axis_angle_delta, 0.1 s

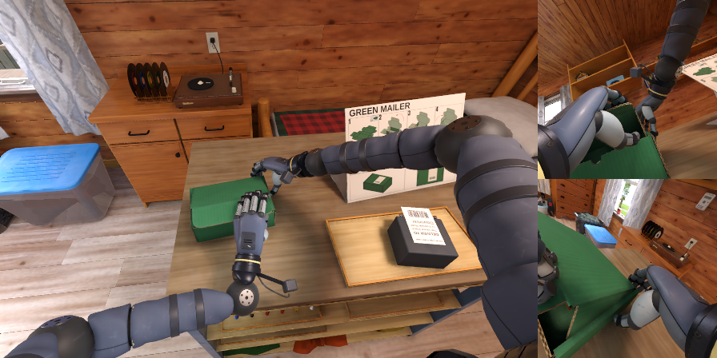R 648 -113 58, 7 35 -94, 82 51 25, 62, tips 15 9 124, 20 87 125, 3 85 125, -13 85 122, -28 87 109. L 515 -92 117, 86 -40 -31, -34 0 -94, 51, tips 15 -14 124, 21 -80 125, 4 -81 125, -12 -82 122, -26 -90 107. Base. Head -12 46. Camera 128 -17 632, 68 -15 -72, -22 -98 0

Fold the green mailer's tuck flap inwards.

right position: -0.1 0.1 0.1; rotation: 0.33 -0.13 0.93 0.4; gripper: 5.9; thumb: 0.0 0.0 0.0; index: 0.2 -0.5 0.0; middle: 0.0 0.0 0.0; ring: 0.0 0.0 -0.1; little: 0.0 -0.1 0.0
left position: 0.1 0.1 -0.9; rotation: 0.05 0.99 -0.16 3.1; gripper: 4.9; thumb: 0.0 -0.1 0.0; index: -0.1 0.1 0.0; middle: -0.1 0.3 0.0; ring: 0.0 0.3 0.0; little: 0.0 0.4 0.1
base: 0.0 0.0 0.0
